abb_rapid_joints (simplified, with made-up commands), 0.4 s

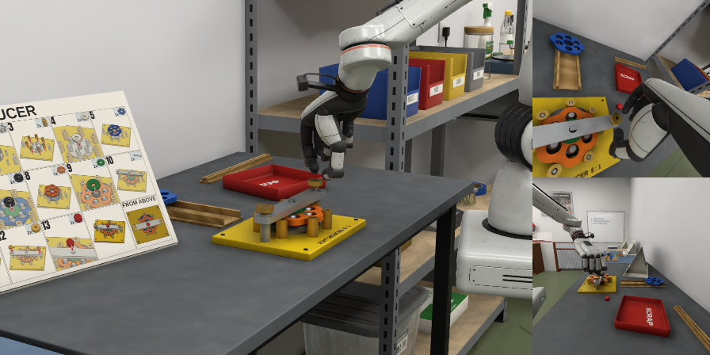R joints -25 -12 135 -63 69 85, 453 43 92, -1 0 -100, 56 -83 -1, 23, tips 23 35 155, 24 97 156, 9 62 105, -14 57 94, -30 56 84. Torso joints 450. Base. Camera 159 1693 501, 23 -94 -24, -97 -24 0
MoveAbsJ [-24.9,-11.6,134.5,-62.6,69.3,85.4], v10, fine, tool0;
g_MoveTo 23.1;
Set_thumb [23.3,35.0,155.0];
Set_index [23.8,96.9,156.1];
Set_middle [9.0,61.9,104.9];
Set_ring [-13.7,57.0,93.5];
Set_little [-30.1,55.6,84.4];
Set_torso [449.7];
Set_base [0.0,0.0,0.0];

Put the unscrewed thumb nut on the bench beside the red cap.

MoveAbsJ [-23.9,-9.6,134.4,-63.1,66.9,87.3], v40, fine, tool0;
g_MoveTo 20.3;
Set_thumb [23.5,36.9,154.8];
Set_index [23.3,96.6,157.0];
Set_middle [9.0,61.9,105.9];
Set_ring [-14.7,57.0,93.5];
Set_little [-30.1,55.6,85.4];
Set_base [0.1,0.1,0.0];
